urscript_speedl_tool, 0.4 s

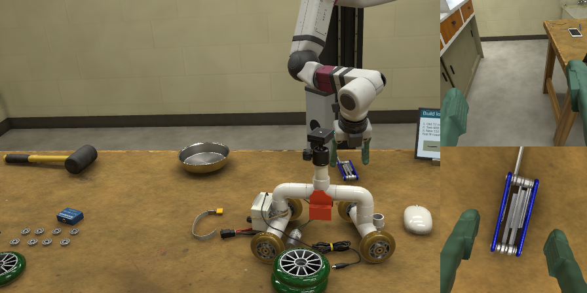R 279 618 1190, 1 95 33, 100 0 -2, 68. L 1056 366 1562, -16 22 -96, -97 -21 11, 100. Camera 669, -4 42 91, 100 9 0

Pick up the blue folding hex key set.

speedl(in_tool([-0.004, -0.001, 0.065, 0.01, 0.20, 0.01]), a=5) # right
rq_move(82) # right
speedl(in_tool([0.000, 0.000, 0.000, 0.00, 0.00, 0.00]), a=5) # left
rq_move(0) # left
